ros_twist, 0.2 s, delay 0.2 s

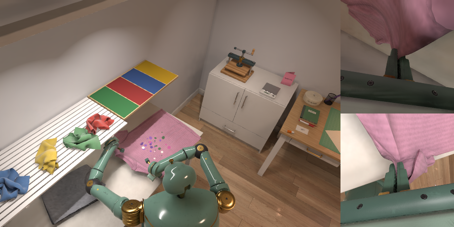R 438 83 872, 37 -6 -93, 65 -69 30, 3. L 724 377 871, 64 12 -76, -58 73 -37, 2. Base. Camera -405 225 2302, 69 -16 -70, -15 -98 8

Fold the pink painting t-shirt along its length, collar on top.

right_twist: {linear: {x: -0.011, y: 0.018, z: -0.008}, angular: {x: -0.14, y: -0.03, z: 0.09}}
right_gripper: {position: 0.004}
left_twist: {linear: {x: -0.042, y: 0.044, z: -0.013}, angular: {x: -0.17, y: -0.06, z: 0.05}}
left_gripper: {position: 0.000}
cmd_vel: {linear: {x: 0.000, y: 0.000}, angular: {z: 0.00}}
